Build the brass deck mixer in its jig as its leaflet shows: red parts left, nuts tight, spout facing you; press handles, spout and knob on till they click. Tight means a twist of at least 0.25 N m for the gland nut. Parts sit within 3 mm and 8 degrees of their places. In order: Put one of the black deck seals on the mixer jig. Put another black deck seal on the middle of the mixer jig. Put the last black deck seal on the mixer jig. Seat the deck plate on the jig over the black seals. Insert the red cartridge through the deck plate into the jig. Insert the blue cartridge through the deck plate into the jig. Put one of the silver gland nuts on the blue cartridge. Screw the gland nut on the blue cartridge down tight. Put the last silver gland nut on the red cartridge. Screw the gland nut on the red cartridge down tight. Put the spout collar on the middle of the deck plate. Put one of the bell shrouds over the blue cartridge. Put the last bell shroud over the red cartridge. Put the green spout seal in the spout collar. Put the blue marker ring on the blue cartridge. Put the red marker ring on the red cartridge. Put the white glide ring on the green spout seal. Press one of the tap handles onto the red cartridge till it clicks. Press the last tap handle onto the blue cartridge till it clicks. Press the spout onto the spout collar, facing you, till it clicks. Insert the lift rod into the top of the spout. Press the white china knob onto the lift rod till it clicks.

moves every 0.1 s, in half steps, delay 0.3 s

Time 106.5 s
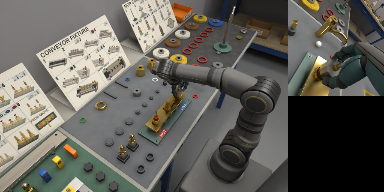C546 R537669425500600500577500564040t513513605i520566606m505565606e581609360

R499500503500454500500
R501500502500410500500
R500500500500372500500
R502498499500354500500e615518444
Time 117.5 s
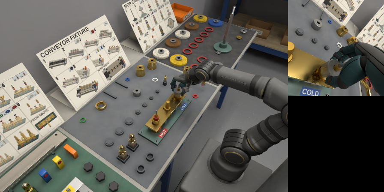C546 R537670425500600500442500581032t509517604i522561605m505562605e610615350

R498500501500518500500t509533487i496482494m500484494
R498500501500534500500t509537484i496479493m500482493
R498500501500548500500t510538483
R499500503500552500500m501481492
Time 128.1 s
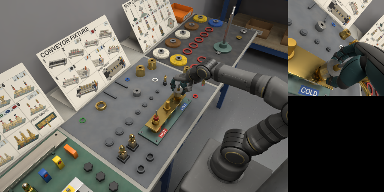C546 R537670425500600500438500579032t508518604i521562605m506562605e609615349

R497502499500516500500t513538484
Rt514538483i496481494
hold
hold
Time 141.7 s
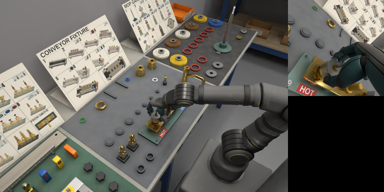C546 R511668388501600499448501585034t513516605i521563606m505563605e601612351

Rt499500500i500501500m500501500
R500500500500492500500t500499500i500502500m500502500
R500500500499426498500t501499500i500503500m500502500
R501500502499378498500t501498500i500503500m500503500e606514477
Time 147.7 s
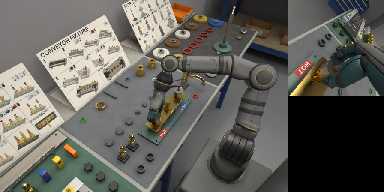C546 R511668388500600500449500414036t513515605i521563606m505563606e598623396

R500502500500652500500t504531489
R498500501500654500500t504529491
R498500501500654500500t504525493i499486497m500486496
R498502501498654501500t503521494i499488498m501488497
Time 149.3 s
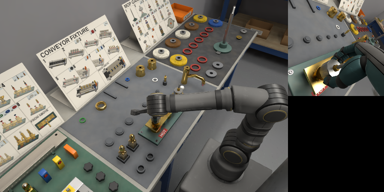C546 R511669388499600500524500597036t511515605i521563605m506564606e584610353

R501496502500348500500t500497500m500502500
R501496502501346502500
R501496502501344502500t501499500
R499498503499346503500t501500500
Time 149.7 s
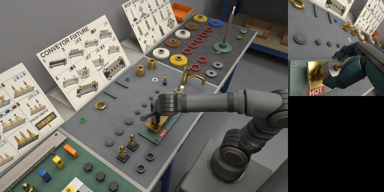C546 R511669388501600499466501594041t512513605i521566605m506567606e600612348

R500498504499346503500i499500500e536518629
R498500505499346503500
R499502503499344503500
R497504504499344503500e451520640
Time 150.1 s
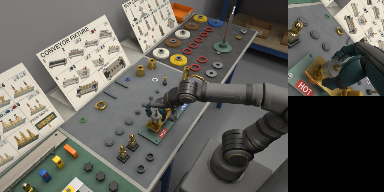C546 R511669388501600500407501538043t513511605i521567605m506567606e611615360

R499502503499344503500
R497502504500352500500t500503500i500497500m500496500e411528621
R499502503500384500500t500505500i500495500m500494500
R498504501500432500500t500505500
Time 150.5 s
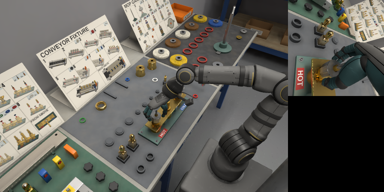C546 R511668388500600500410500457043t513512605i520567605m506567606e606618382

R500502500500508500500t500505500i500495500m500496500
R500500500500576500500t501513497i500494499m500493497
R501500502502624499500t502527492i499488497m499487495
R500500500500646500500t504533488i498485496m499484493
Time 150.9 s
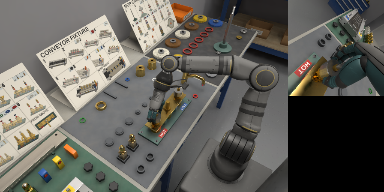C546 R511669388500600500449500414036t513514605i520563605m506563606e598621393

R500500500500652500500t503528491i498487497m499486495
R498500501498654501500t503526492m500485495e542484363
R498500501498654501500t503523493i499488497m500487496
R498500501501654502500t503520495i499490498m500488497
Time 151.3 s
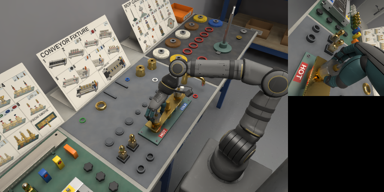C546 R511669388501600501409501459033t512517604i520562605m505562605e609617375

R498500501501654502500t502516496i499492498m500490497
R498500501501656502500t502514497i499493499m500491498
R499502503501656502500t502512498i499493499m500492498
R499500503502656499500t502511498e400476476
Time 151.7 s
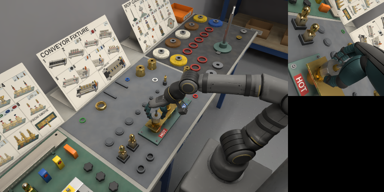C546 R511669388501600500408501539033t512517604i520562605m505563606e609614354

R498500501502656499500t502512498
R498500501502650499500t501510498i499495499m500493498
R500500500503616501500t500504500i500498500m500498500
Rt499500500i500501500m500501500
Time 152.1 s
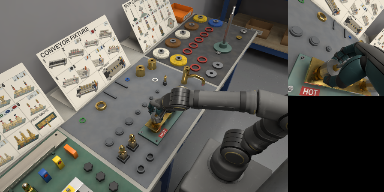C546 R511669388501600499466501594034t513516605i520563605m506563605e595611347

R500500500502492499500t500499500i500502500m500502500
R501500502500426500500t501498500i500502500m500502500
R501500502500378500500t501498500i500503500m500502500
R501498502500356500500t500497500i500503500m500503500
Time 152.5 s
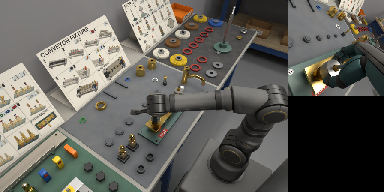C546 R511669388500600500524500597036t512515605i520564605m506564606e584610352

R501498502501348502500t500497500i500501500
R501496502501346502500t500498500m500501500
R501496502502346504500e580518573
R499496503502346504500
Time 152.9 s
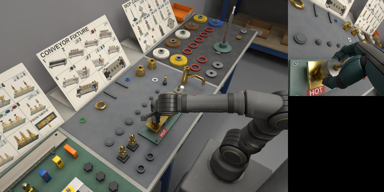C546 R511669388501600499465501594042t513513605i520567605m506567606e600612346

R497498504499346503500t500501500
R497502504500344500500
R498502505500344500500e475514635
R500502504501344502500
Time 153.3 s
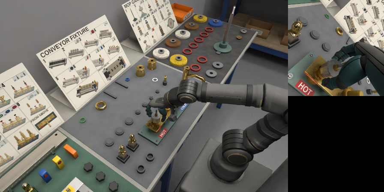C546 R511669388501600500407501538043t513511605i520566605m506567606e611615359

R499502503499344503500e425514619
R499502503499352503500t500503500i500497500m500496500
R496502502498384501500t500505500i500495500m500494500
R499502503500424500500i500495500
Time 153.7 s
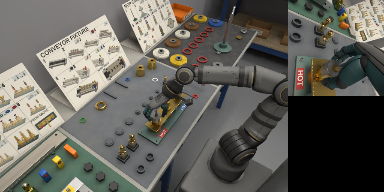C546 R511668388501600500410501457042t513512605i520566605m506567606e605617379

R498502501t500501500i500499500m500499500
Rt500514497i499494499m500494498
Rt502527492i498488497m499488495
Rt503532489i498485496m499485494
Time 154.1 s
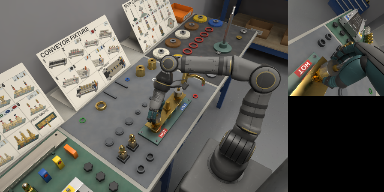C546 R511669388500600500450500413036t513514605i520563605m506563606e595618389

Rt502529491i499487497m499487495
Rt502528491i499486497m500486496
R500500500500508500500t501524493i499488498m500488497
R500498500500546500500t501521494i499490498m500490497
R500500500500590500500t501517496i499492499m500491498e563486437
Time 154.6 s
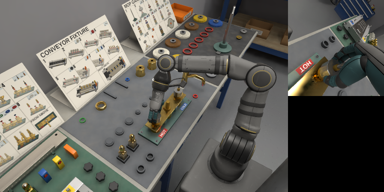C546 R511669388500600500454500411033t513517604i520562605m505562605e595618390

R500500500500628500500t501514497i499493499m500493498
R500500500500646500500t501512498i499495499m500494499
R500500500500652500500t501510498m500495498
R499500503500654500500i499496499
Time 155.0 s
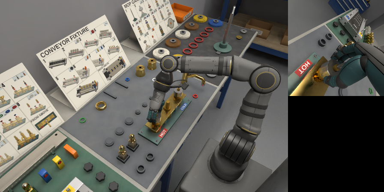C546 R511669388500600501432501427033t512516604i521562605m505562605e602617382

R499500503501654502500t503511498i499495499m500494498
R499500503501654502500t503515497i499492499m500491498
R498500501501654502500t503519495i498490498m499489497
R498500501501654502500t503521495i498489498m499488497e443488407
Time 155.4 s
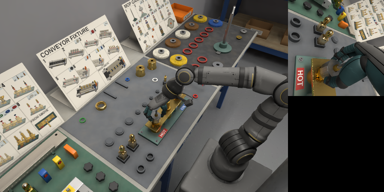C546 R511669388501600500400501499034t512516604i521562605m506563605e610615363

R501500502501654502500t503520495
R501500502503656501500t503519495m500489497
R501500502503656501500
R499500503502650499500t501514497i499492499m500492498
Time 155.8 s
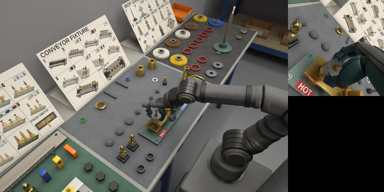C546 R511669388501600499431501573033t512517604i520562605m505563605e603613346

R499500503502616499500t500505500i500497500m500497500
Rt499500500i500501500m500501500
R500500500500492500500t500499500i500502500m500502500
R500500500500426500500t501499500i500503500m500502500
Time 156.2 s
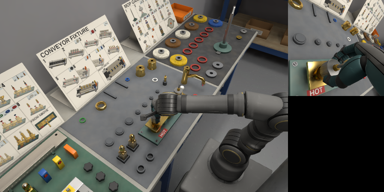C546 R511669388500600499506501600033t513516604i520562605m505562605e586610349

R503498501500378500500t501498500i500503500m500502500
R503496501500356500500t500498500i500503500m500503500
R501496502501348502500e608522500
R501496502501346502500t500498500i500501500m500501500
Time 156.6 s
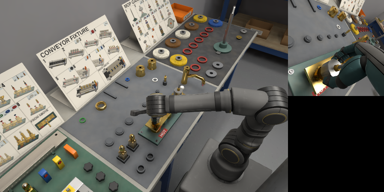C546 R511670388500600499504501600038t513514605i520565605m505565606e591611346

R499496503501346502500t500499500
R499498503501346502500
R499498503501346502500
R500500504501344502500e503510633
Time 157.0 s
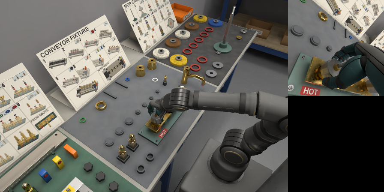C546 R511669388501600499430501572042t513512605i520567605m505567606e606614349

R498500505499344503500
R498502505499344503500
R497504504499344503500e416500603
R499502503501352502500t500503500i500497500m500497500
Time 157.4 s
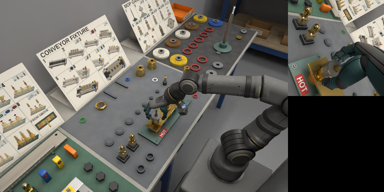C546 R511669388501600500400501497042t513512605i520567605m505567606e609615368

R499502503501384502500t500505500i500495500m500495500
R499500503500432500500t500505500i500495500m500495500
R499500503500508500500t500502500i500498500m500498500
R500500500500576500500t501514497i499494499m500494498e555496457
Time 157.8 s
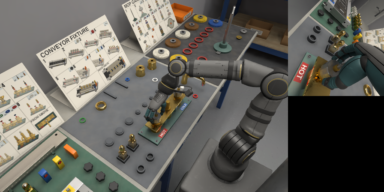C546 R511669388500600500434500425040t513513605i520566605m505566606e597615382

R500500500500624500500t502527492i498487497m500488495
R500500500500646500500t503534488i498484496m499484494
R500498500500652500500t504530490i498485496m499486495
R500498500501654502500t504528491m500485496
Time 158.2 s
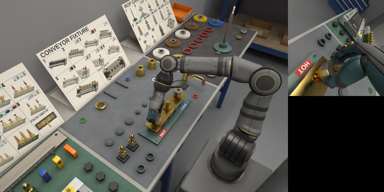C546 R511669388500600500432500427034t512516604i520563605m505563605e600615379

R498498501501654502500t504525492i499486497m500487496
R498500501501654502500t503521494i499489498m500489497
R498500501501654502500t503517496i499491498m500491497
R498500501501654502500t503514497i498492499m500492498e443492405
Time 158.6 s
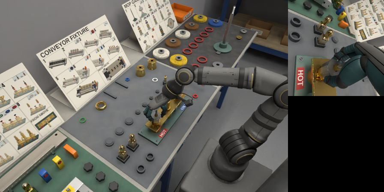C546 R511669388501600500400501499032t512517604i520562605m505562605e610615361

R499500503501654502500t503512498i499493499m500493498
R499500503502656499500t503510498i499494499
R499500503502656499500
R498500501502650499500t501509499i499495499m500495499
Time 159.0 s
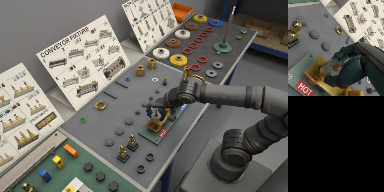C546 R511669388501600499431501573033t512517604i520563605m505563605e603613345

R498498501503616501500t500503500i500498500m500498500
Rt499500500i500501500m500501500
R501498502502492499500t500499500i500502500m500502500
R501500502500426500500t501499500i500503500m500502500
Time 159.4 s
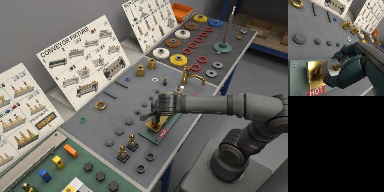C546 R511669388500600499506501600034t513516604i520563605m505563605e586610348

R503500501500376500500t501498500i500503500m500503500
R503498501500354500500t500497500i500503500m500503500
R501496502500348500500t500497500m500502500
R501496502501346502500i500501500
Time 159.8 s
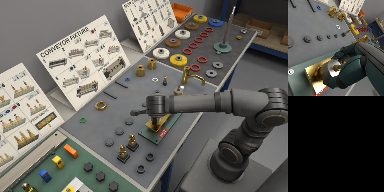C546 R511670388500600500504500600038t513514605i520565605m505565605e590611345

R499496503501346502500t500499500e578512578
R499498503500346504500m500499500
R500500504501346502500t500501500
R498502505501346502500
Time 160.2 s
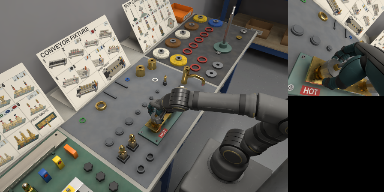C546 R511669388501600499430501572043t512511605i520567605m505567605e605614347

R498502505501344502500i500499500
R497502504498344501500e435496607
R497502504498346501500
R499500503499354503500t500502500i500498500m500498500e393490563
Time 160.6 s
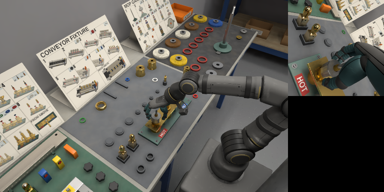C546 R511669388501600500400501498042t513512605i520567605m505566605e608615366

R499500503501386502500t500505500i500495500m500495500
R499498503501428502500
R499500503500502500500t500501500i499498500m500498500e506504508
R501500502500570500500t501513498i499495499m500495498e564508486
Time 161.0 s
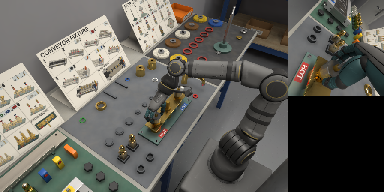C546 R511669388501600500433500426040t513513605i520566605m505565605e594613378

R501500502500620500500t502526492i498488497m500489496
R501498502501644502500t504534488i498484496m500485495
R500498500501652502500t504530490i498485496m500486495
R500498500501654502500t504528491m500485495
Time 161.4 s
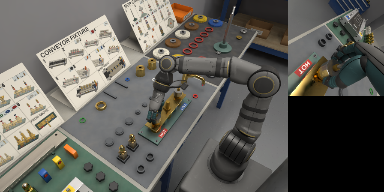C546 R511669388501600500433500426034t512516605i520563605m505563605e598614377

R500498500501656502500t503524493i499487497m500487496
R498498501501656502500t503520495i499489498m500489497
R498498501501656502500t503516496i499491498m499491498
R498498501501654502500t502513497i499492499m499492498e445492402
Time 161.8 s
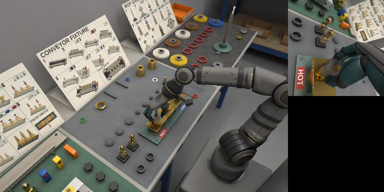C546 R511669388501600500400501496033t512517604i520562605m505563605e609614361

R498500501501654502500t502511498i499493499m500493498
R498500501503656501500t502510498i499493499
R499500503503656501500t502511498
R498498501502652499500t502510498i499494499m500494498
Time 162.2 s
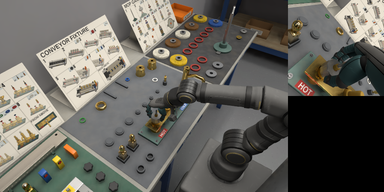C546 R511669388501600499430501571033t512517604i521563605m505563605e603613344

R499498503503620501500t500504500i500498500m500498500
R499498503502580499500t499500500i500501500m500501500
R501498502502542499500t500499500i500502500m500501500
Rt501499500i500502500m500502500
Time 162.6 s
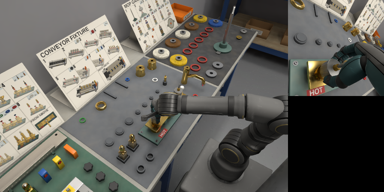C546 R511670388500600499504501600034t513516604i521563605m506563605e586610347

Rt501498500i500503500m500502500
Rt501497500i500503500m500503500
hold
Rm500501500
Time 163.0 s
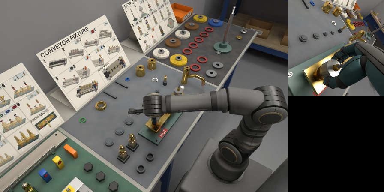C546 R511669388500600500530500595038t512514605i521565605m506565605e582610351

R498500501500496500500i499500500
R498500501500458500500
R500500500498414501500
R501498502498374501500t500501500
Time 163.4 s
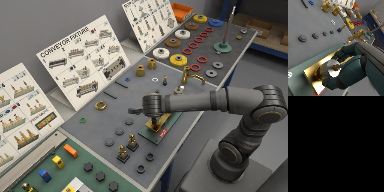C546 R511669388500600500530500595043t512512605i521567605m506567605e582609351

R503498501500354500500
R501496502501348502500
R501496502501346502500
R499498503502346504500
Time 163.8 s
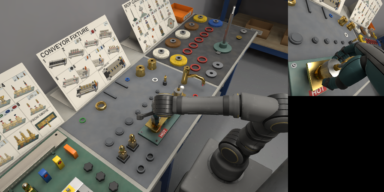C546 R511670388501600499477501597043t512512605i520567605m506567605e594612343

R500498504501346502500e559508607
R498500505501346502500
R498502505501346502500
R498504505498344501500
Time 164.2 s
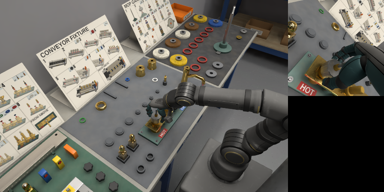C546 R511669388501600500413501549042t512512605i520567605m506567605e607614350

R500504504498344501500
R499502503499344503500e406488582
R499502503499350503500t500502500i500498500m500498500
R499498503499380503500t500505500i500495500m500495500e388484515
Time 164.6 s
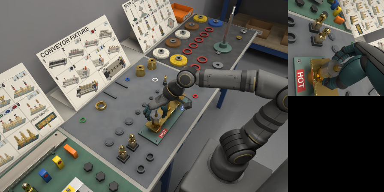C546 R511669388502600500405501469042t512512605i520567605m506567605e606614369

R499498503501424502500i500495500
R499496503501492502500t500505500i500495500m500495500e493500499
R499498503501552502500t501512498i499495499m499495499e557508500
R501500502500600500500t502527492i499489497m499489496
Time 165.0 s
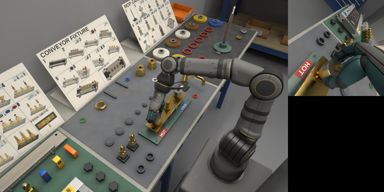C546 R511670388501600500447500415037t513514605i520563606m506564605e589612375

R501498502500628500500t504534488i498485496m499485494
R500498500500644500500t504529490i499486496m500487495
R500496500501650502500t504527492i498485497m500486496
R500496500501654502500t503524493i498487497m500488496
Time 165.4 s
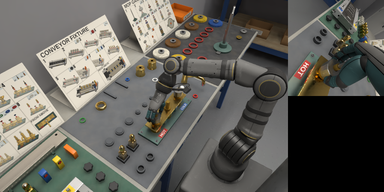C546 R511670388501600500420501440033t512517604i520562605m505562605e600613373

R498496501503654501500t503520495i498489498m500489497
R498498501501654502500t503516496i499491498m500491497
R498498501501654502500t503513497i499493499m500493498
R498498501501654502500t503511498m500494498
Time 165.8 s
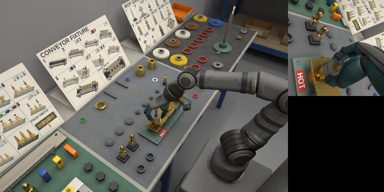C546 R511670388501600499402501517033t511517604i520562605m505563605e609614357

R498498501502656499500t503510498i499494499e415488449
R499498503502656499500t503512498i499492499m500492498
R499498503502656499500t503515497i499491498m500491498
R499498503503638501500t501508499i499495499m500495499
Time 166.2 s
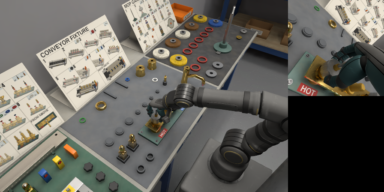C546 R511670388501600499446501584034t512517604i520563605m505563605e600613342

R501498502503600501500t500501500i499500500m499500500
R500498500503540501500t500499500i500502500m500502500
R500498500502464499500t500499500i500502500m500502500
R500498500499404498500t500499500i500503500m500503500
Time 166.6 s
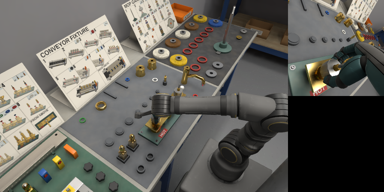C546 R511670388500600499518501598035t512516605i520563605m505563605e585610347

R501498502499366498500t500498500i500503500m500503500
R501498502500352500500t500497500i500503500m500503500
R501496502501346502500i500501500m500501500
R501496502502346504500
